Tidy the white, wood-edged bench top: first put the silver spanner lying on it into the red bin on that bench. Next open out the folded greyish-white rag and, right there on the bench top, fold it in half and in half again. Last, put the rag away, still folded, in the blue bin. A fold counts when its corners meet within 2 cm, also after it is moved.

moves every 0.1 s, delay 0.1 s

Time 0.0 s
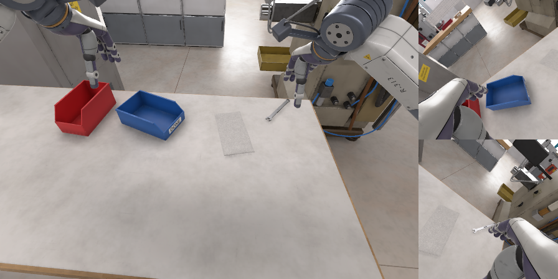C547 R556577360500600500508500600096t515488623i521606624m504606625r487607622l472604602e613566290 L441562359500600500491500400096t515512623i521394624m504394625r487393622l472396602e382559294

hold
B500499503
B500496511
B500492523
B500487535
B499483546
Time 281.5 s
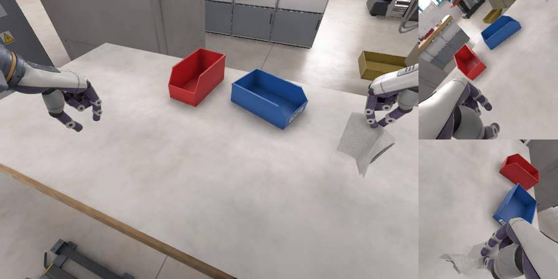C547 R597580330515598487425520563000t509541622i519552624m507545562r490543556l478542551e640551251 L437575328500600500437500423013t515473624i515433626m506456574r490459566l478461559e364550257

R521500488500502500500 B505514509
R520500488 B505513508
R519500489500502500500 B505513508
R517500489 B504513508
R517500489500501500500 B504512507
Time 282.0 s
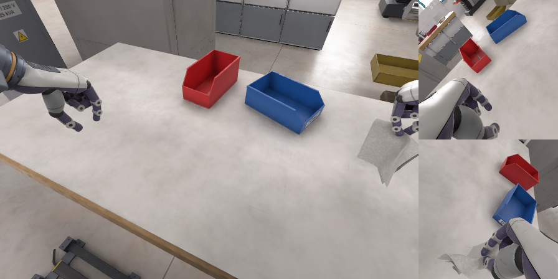C547 R607580324515598487427520565000t509541622i519552624m507545562r490543556l478542551e642552242 L437575328500600500437500423013t515473624i515433626m506456574r490459566l478461559e363550257

R517500488500501500500 B505512507
R517500489499502500500 B504511507
R516500490 B504511507
R514499490500501500500 B504510506
R514500491500501500500 B504510506
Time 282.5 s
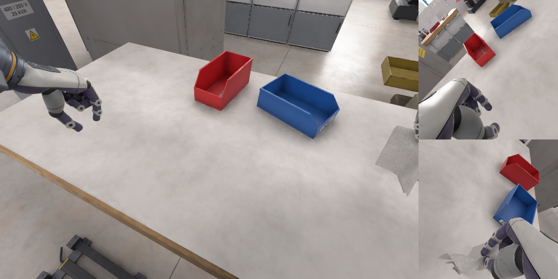C547 R616580318514598486428520567000t509541622i519552624m507545562r490543556l478542551e643553235 L437575328500600500437500423013t515473624i515433626m506456574r490459566l478461559e363550257

R513500491500501500500 B504509506
R512500491500501500500 L500500500 B504508506
R511500492500501500500 B503508505
R511500492500501500500 B503508504
R509500492 B503507504
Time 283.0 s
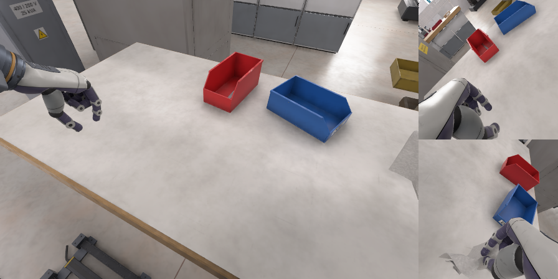C547 R622580313514598485430520568000t509541622i519552624m507545562r490543556l478542551e643553229 L437575328500600500437500423013t515473624i515433626m506456574r490459566l478461559e363550257

R508500494500501500500 B502506504
R508501495 B502505504
R507500494500501500500 B503505503
R507500495 B502505503
R506500496 B501504503
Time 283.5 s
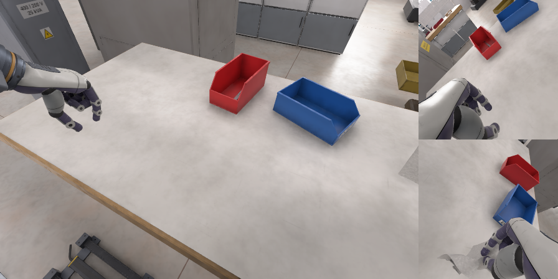C547 R626580310513598485431520569000t509541622i519552624m507545562r490543556l478542551e643553226 L437575328500600500437500423013t515473624i515433626m506456574r490459566l478461559e363550257

R504499496 B501503502
R504500497 B502503501
R503501498500501500500 B501502501
R502501499 B500501501
B500501501
